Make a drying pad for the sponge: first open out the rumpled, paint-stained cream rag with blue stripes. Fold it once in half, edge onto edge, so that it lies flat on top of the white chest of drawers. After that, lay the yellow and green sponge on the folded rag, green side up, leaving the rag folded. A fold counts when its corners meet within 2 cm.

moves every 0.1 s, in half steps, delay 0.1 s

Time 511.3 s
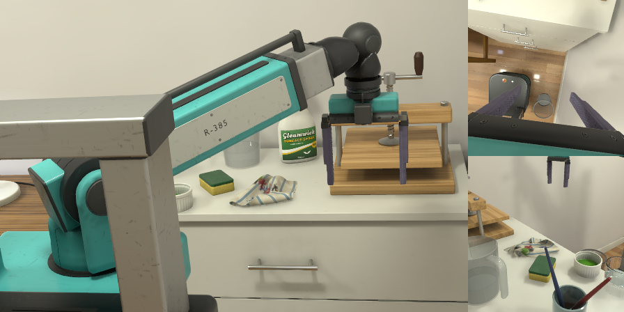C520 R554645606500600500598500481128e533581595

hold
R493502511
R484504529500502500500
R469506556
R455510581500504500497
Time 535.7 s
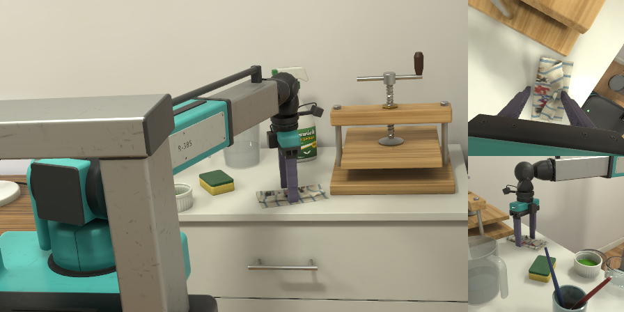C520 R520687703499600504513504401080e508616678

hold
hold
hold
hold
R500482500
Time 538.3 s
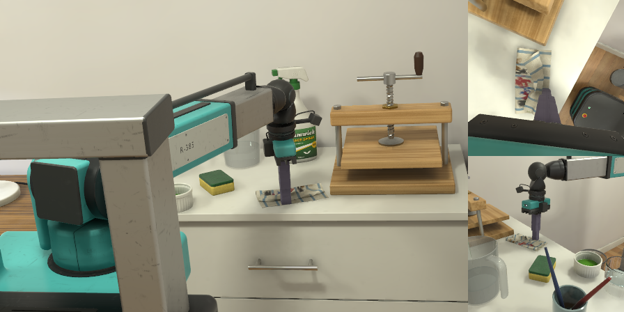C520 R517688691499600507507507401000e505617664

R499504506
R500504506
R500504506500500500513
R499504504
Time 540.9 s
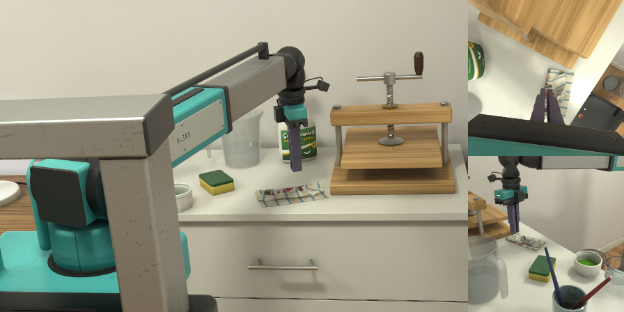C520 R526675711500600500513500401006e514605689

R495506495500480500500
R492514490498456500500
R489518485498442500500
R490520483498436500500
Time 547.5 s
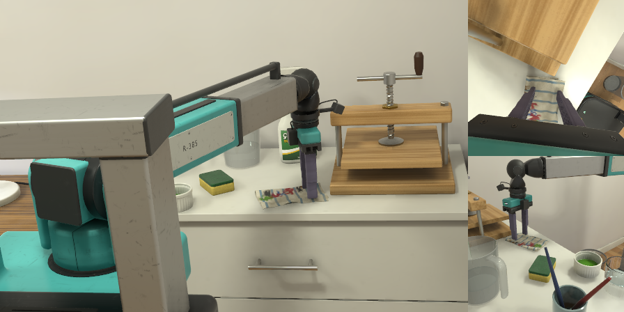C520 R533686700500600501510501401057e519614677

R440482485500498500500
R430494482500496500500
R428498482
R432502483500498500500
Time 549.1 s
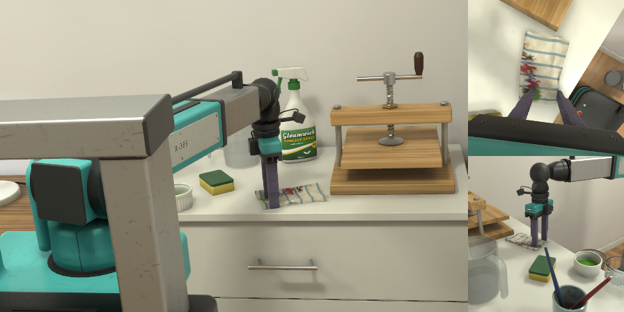C520 R509688693500600502514502401057e498616670

R499504506500500500492
R499504506496500499500
R499502506494500499497
R499500506494500499500
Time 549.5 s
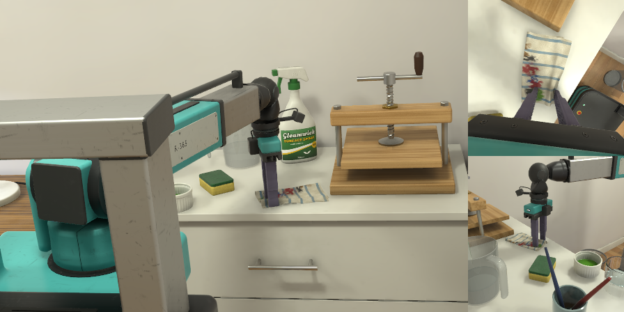C520 R508688695500600500514500401040e497616672

R499502504
hold
hold
R500502500504500501500
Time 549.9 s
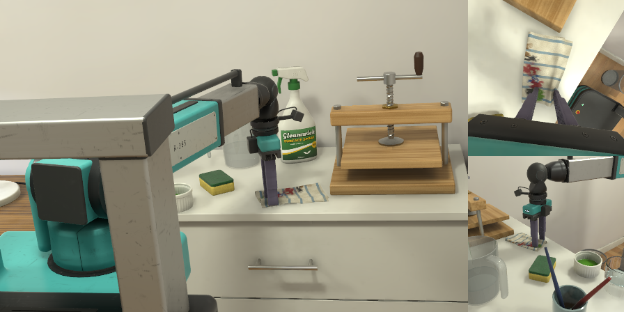C520 R508688695501600498514498401040e497616674

R500502500508500502508
R499502504
R499502506502500500514
R500502508
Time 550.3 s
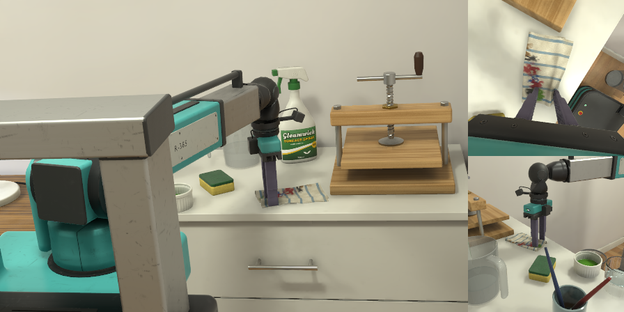C520 R508688696500600502513502401043e497616672

R500502508500500500507
R500502508
R498502508500500500506
R498502508
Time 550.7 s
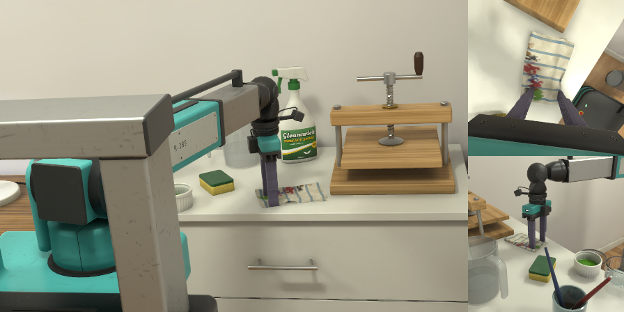C520 R508688697500600502513502401066e497616673

R498502508500500500507
R498502508
R498502508500500500506
R500502508
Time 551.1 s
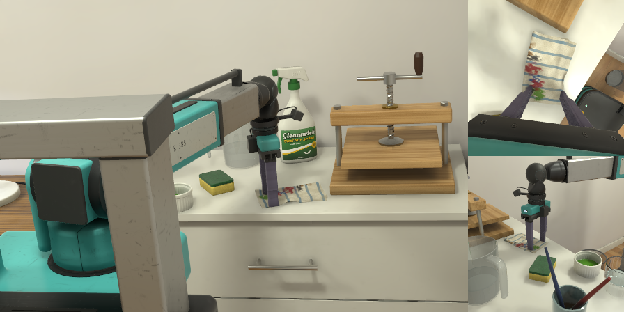C520 R508688699500600501513501401080e497616675

R500502508500500500507
R498502510
R498502508
hold
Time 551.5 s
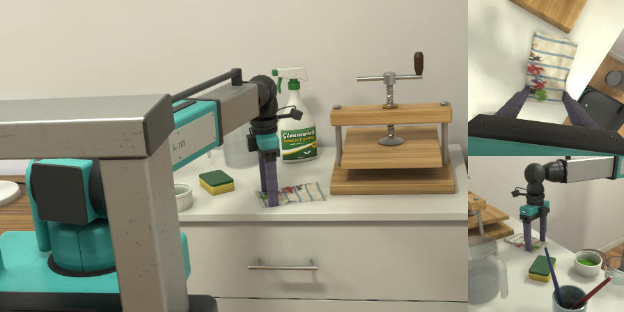C520 R508688700500600501513501401087e497616677

hold
R500502502
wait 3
R500484500
R504466499500500500490
R517456490500500500460
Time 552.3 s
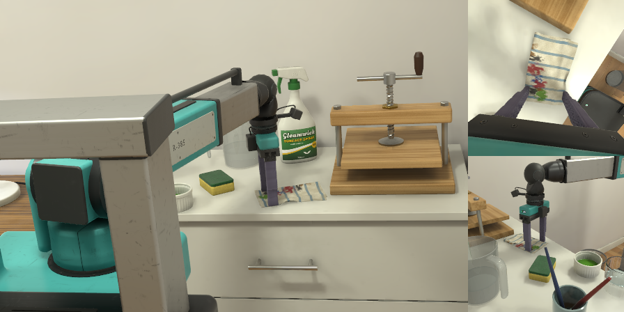C520 R508687701500600501513501401087e497615677

R532458479500500500460
R547470471500502500460
R554480466500502500460
R549488469498502500476
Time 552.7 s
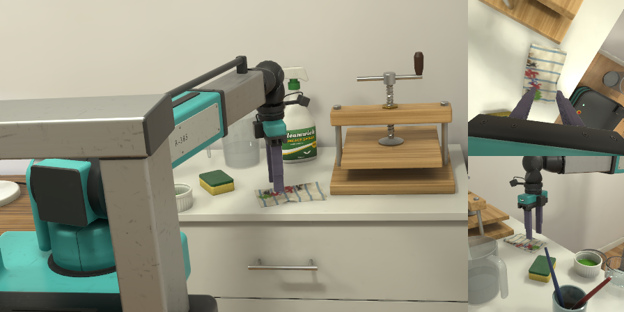C520 R512679698500600501513501401055e502608674

R539490475
R522494487
hold
hold
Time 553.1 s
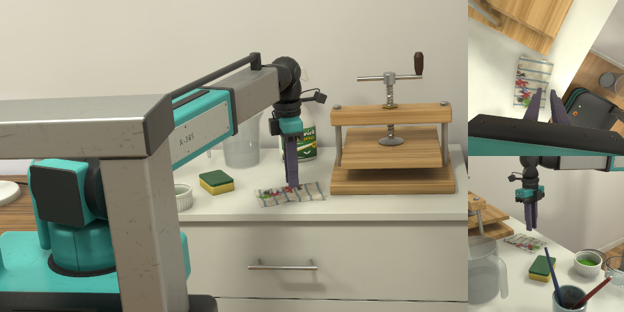C520 R522676692500600500512500401022e509606670

R500500500
hold
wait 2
R502514500502500500500
R504528499504500501500
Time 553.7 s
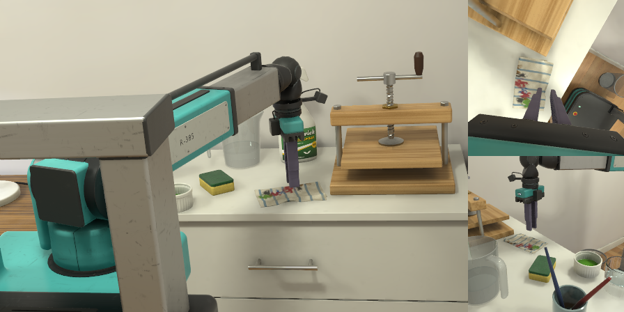C520 R522676691500600500512500401022e509606670

R507536498506500501500
R506538500506500500500
R504532499506500500500
R502526499
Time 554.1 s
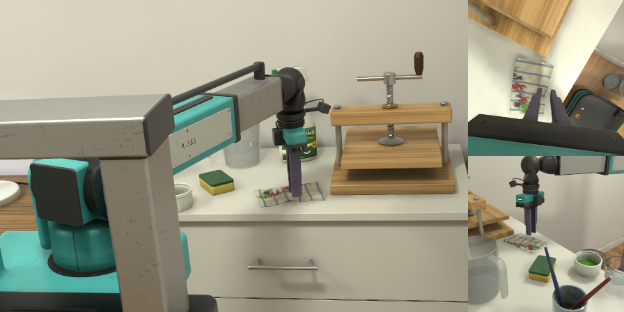C520 R523683691500600504512504401022e511612667

R502520499
R502516500
hold
R500504500
